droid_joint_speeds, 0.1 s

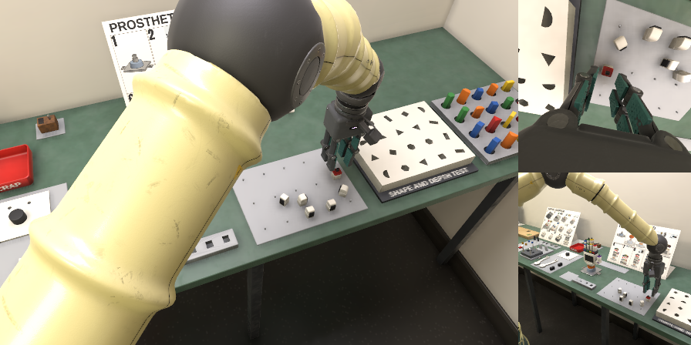R joints 125 32 -18 69 -3 -50 -49, 771 -724 61, 0 0 -100, -27 96 0, 31. Torso joints 604. Base. Camera 185 -496 751, 62 -5 -78, -6 -100 2

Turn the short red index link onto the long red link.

[-0.05, 0.01, 0.02, -0.01, 0.01, 0.03, 0.00, 0.73, 0.000, 0.000, 0.000, 0.00]
